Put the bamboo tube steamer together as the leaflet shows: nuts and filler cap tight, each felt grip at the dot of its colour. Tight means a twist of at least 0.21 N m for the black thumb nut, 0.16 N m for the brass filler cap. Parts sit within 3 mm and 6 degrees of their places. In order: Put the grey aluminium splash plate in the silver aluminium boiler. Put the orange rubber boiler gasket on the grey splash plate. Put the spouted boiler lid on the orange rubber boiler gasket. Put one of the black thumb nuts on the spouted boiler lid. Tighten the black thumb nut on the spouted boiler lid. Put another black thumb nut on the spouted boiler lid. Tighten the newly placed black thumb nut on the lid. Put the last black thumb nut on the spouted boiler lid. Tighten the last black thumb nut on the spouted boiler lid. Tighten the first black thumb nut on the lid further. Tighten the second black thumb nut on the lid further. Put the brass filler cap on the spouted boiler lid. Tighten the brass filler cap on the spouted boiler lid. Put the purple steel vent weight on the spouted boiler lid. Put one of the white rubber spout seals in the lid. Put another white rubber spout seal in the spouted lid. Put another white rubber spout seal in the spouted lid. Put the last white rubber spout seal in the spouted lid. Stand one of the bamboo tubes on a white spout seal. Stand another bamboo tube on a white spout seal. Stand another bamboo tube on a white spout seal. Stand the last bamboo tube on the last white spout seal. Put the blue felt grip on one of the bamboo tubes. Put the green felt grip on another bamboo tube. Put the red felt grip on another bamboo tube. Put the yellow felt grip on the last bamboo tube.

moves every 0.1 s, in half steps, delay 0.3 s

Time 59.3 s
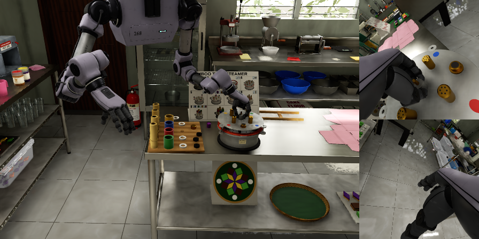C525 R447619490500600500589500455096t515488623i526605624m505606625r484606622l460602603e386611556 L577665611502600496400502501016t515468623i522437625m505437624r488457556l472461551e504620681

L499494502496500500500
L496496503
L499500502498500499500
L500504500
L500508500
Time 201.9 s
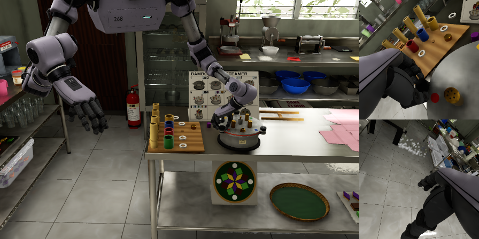C525 R433598452500600500589500455096t515488623i526605624m505606625r484606622l460602603e372591519 L552672594500600500598499478028t515475624i522432625m505433625r488457556l472460551e527596641

L500498500497384501500t500503500i500498500r500503507l500501504
L500500500497386501500r500501506l500501505
L500500500498386499500r500500504
L499500502498388499500r500499503l500501503
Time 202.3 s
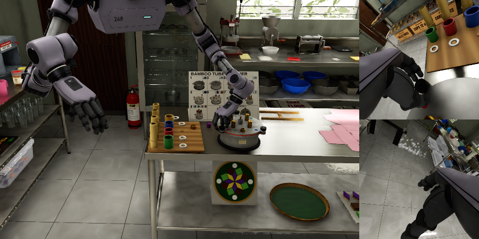C525 R433598453500600500589500455096t515488623i526605624m505606625r484606622l460602603e372591519 L552672594501600501578499563040t515481624i523426625m505426625r489460561l473461555e535580663

L499500502496396498500
L498500499496402498500
L498500499499408497500
L498498499499412497500
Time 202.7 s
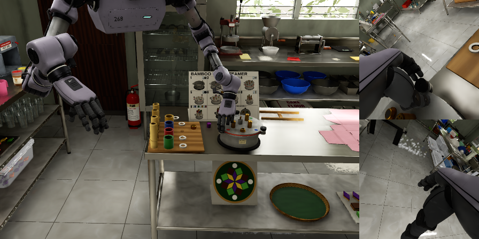C525 R433598453500600500589500455096t515488623i526605624m505606625r484606622l460602603e372591519 L552672595500600502510498599041t515481624i523426625m505425625r489460566l473462559e524575674

L498500499499412497500
L498500499499410497500
L497500496499410497500
L499502497499404497500
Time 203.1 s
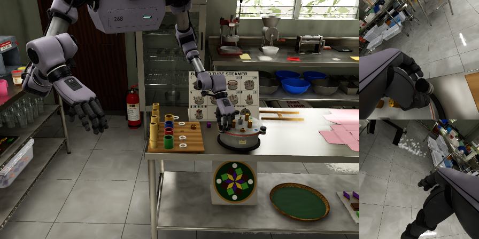C525 R433598453500600500589500455096t515488623i526605624m505606625r484606622l460602603e372591519 L552672595499600501448498585041t515481624i523426625m505425625r489460566l473462559e502582673

L499502497501394498500
L498500499501386498500
L499498497502384496500
L500500500504386497500
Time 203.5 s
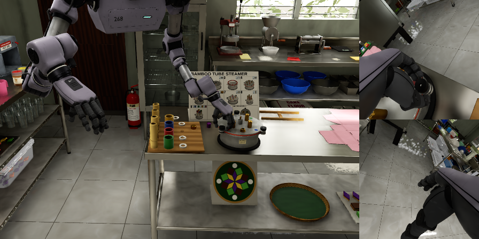C525 R433598453500600500589500455096t515488623i526605624m505606625r484606622l460602603e372591519 L552672595498600500406498533041t515481624i523426625m505425625r489460566l473462559e487589663

L501500498503386499500
L501500498503384499500
L501498498502384501500
L500498500502384501500
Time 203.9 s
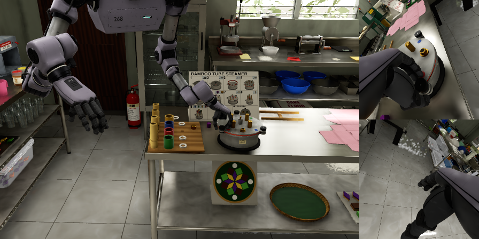C525 R433598452500600500589500455096t515488623i526605624m505606625r484606622l460602603e372591519 L552672594499600499407499463041t515481624i523426625m505425625r489460566l473462559e481596649

L500498500504390502500
L500498500504422502500
L501498498504466502500
L499500502
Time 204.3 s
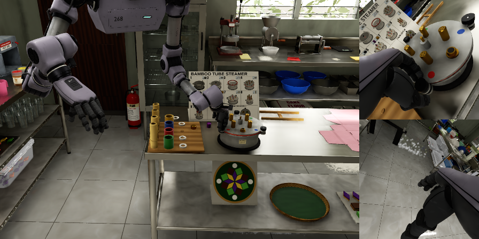C525 R433598452500600500589500455096t515488623i526605624m505606625r484606622l460602603e372591519 L552672594500600498474498403041t515481624i523426625m505425625r489460566l473462559e493604630

hold
Lt500499500m500501500
L500500500500502500500t500495500i500504500m500504500
L500500500500504500500i499507500m500505500
